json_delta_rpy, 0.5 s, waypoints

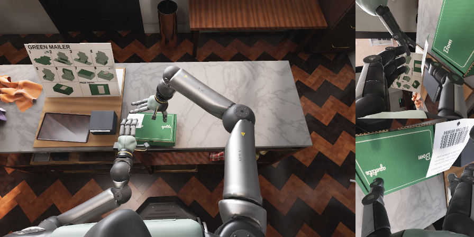R 588 3 1001, -10 38 -92, 22 91 35, 126, tips 0 -74 146, 23 96 135, 0 74 147, -23 98 133. L 520 86 1045, 94 -7 -33, -33 2 -94, 35, tips 0 28 144, 23 -25 146, 0 -25 147, -23 -24 146. Base. Camera 156 -100 1940, 40 -2 -92, -4 -100 1

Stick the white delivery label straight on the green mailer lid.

{"right": {"position": {"x": 31.7, "y": 11.3, "z": 17.3}, "rotation": {"roll": 1.2, "pitch": 4.6, "yaw": -5.0}, "thumb": {"thumb_x": 0.0, "thumb_y": -2.1, "thumb_z": -1.0}, "index": {"index_x": 0.0, "index_y": 6.1, "index_z": -5.7}, "middle": {"middle_x": 0.0, "middle_y": 0.9, "middle_z": -0.4}, "ring": {"ring_x": 0.0, "ring_y": 4.1, "ring_z": -4.0}}, "left": {"position": {"x": 10.3, "y": -74.6, "z": -19.5}, "rotation": {"roll": 0.0, "pitch": 0.1, "yaw": -0.1}, "grip": 0.29, "thumb": {"thumb_x": 0.0, "thumb_y": 0.1, "thumb_z": 0.9}, "index": {"index_x": 0.0, "index_y": 0.1, "index_z": -0.1}, "middle": {"middle_x": 0.0, "middle_y": 0.2, "middle_z": -0.2}, "ring": {"ring_x": 0.0, "ring_y": 0.1, "ring_z": 0.0}}, "base": {"forward": 0.1, "left": 1.0, "turn_left": 0.0}}
